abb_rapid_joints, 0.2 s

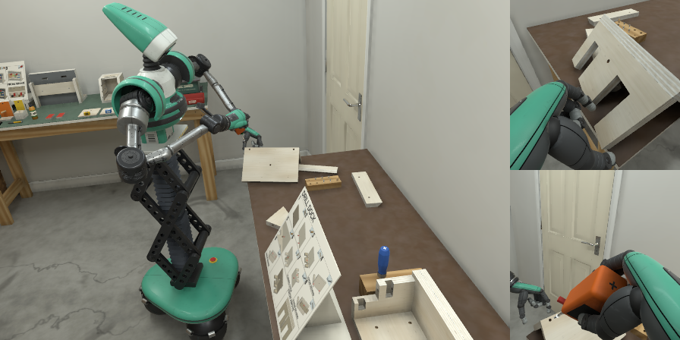R joints 19 66 -32 136 -95 28 -165, 349 -33 318, -5 70 -71, 75 50 44, 36, tips 15 18 124, 24 69 125, 5 69 125, -10 43 56, -22 42 51. L joints 31 84 -81 114 134 3 -24, 345 245 54, -1 -57 -82, -100 2 -1, 44, tips 15 -6 125, 15 -87 126, 6 -44 75, -10 -40 67, -21 -39 59. Torso joints 398. Base. Camera 714 -1606 971, -17 86 -48, 99 15 -8
T_ROB_R: MoveAbsJ [19.3,65.7,-32.0,136.4,-95.1,28.0,-164.7], vmax, fine, tool0;
T_ROB_R: g_MoveTo 35.7;
T_ROB_R: Set_thumb [15.3,18.4,124.4];
T_ROB_R: Set_index [23.6,69.2,125.3];
T_ROB_R: Set_middle [5.0,69.0,125.3];
T_ROB_R: Set_ring [-10.3,42.9,55.5];
T_ROB_R: Set_little [-22.1,42.2,50.7];
T_ROB_L: MoveAbsJ [31.1,83.7,-80.6,113.7,133.8,2.7,-24.2], vmax, fine, tool0;
T_ROB_L: g_MoveTo 44.0;
T_ROB_L: Set_thumb [15.0,-6.4,124.7];
T_ROB_L: Set_index [15.2,-87.2,125.5];
T_ROB_L: Set_middle [6.2,-43.6,74.6];
T_ROB_L: Set_ring [-9.9,-40.0,66.5];
T_ROB_L: Set_little [-21.4,-39.3,59.5];
Set_torso [398.4];
Set_base [0.0,0.0,0.0];

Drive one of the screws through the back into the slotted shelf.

T_ROB_R: MoveAbsJ [19.5,65.7,-31.9,136.3,-94.9,28.1,-164.6], vmax, fine, tool0;
T_ROB_R: g_MoveTo 20.8;
T_ROB_R: Set_thumb [18.2,55.3,112.5];
T_ROB_R: Set_index [21.8,51.9,120.2];
T_ROB_R: Set_middle [4.9,52.6,119.1];
T_ROB_R: Set_ring [-10.7,42.3,56.1];
T_ROB_R: Set_little [-21.7,42.2,50.7];
T_ROB_L: MoveAbsJ [29.8,83.7,-79.3,113.7,132.8,2.6,-23.3], vmax, fine, tool0;
T_ROB_L: g_MoveTo 44.2;
T_ROB_L: Set_thumb [15.0,-6.1,124.7];
T_ROB_L: Set_index [15.3,-87.4,125.5];
T_ROB_L: Set_middle [6.3,-43.7,74.7];
T_ROB_L: Set_ring [-9.9,-40.1,66.7];
T_ROB_L: Set_little [-21.2,-39.3,59.5];
Set_base [0.0,-0.1,0.0];
